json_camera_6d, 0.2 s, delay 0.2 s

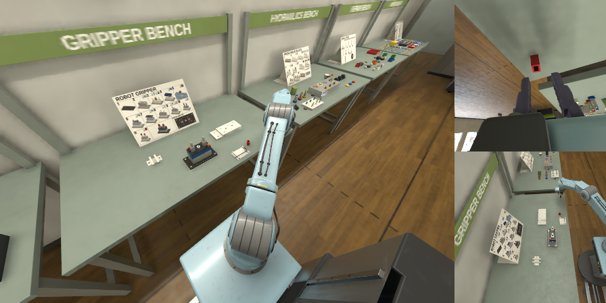R 355 -185 987, 28 56 78, -42 -66 63, 32. Base. Camera 666, 0 -68 -73
{"arm": {"position": [0.355, -0.185, 0.987], "rotation": [-0.865, 0.499, -0.053, -0.418, -0.659, 0.625], "gripper": 0.032}, "base": [0.000, 0.000, 0.000]}

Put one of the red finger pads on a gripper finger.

{"arm": {"position": [0.357, -0.174, 1.001], "rotation": [-0.866, 0.498, -0.040, -0.411, -0.666, 0.623], "gripper": 0.032}, "base": [0.000, 0.000, 0.000]}
